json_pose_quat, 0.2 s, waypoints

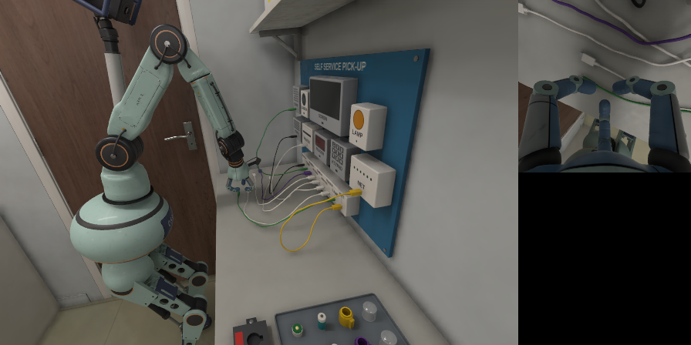R 362 78 55, 10 33 -94, -27 -90 -35, 27, tips 0 -22 133, 18 11 133, -19 11 133. Base. Camera 320 -836 539, 12 90 -42, 98 -17 -9
{"arm": {"position": [0.362, 0.078, 0.055], "rotation": [0.174, -0.974, 0.143, -0.024], "gripper": 0.027, "thumb": [0.000, -0.022, 0.133], "index": [0.018, 0.011, 0.133], "middle": [-0.019, 0.011, 0.133]}, "base": [0.000, 0.000, 0.000]}

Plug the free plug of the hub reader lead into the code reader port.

{"arm": {"position": [0.376, 0.109, 0.030], "rotation": [0.180, -0.979, 0.093, -0.014]}}
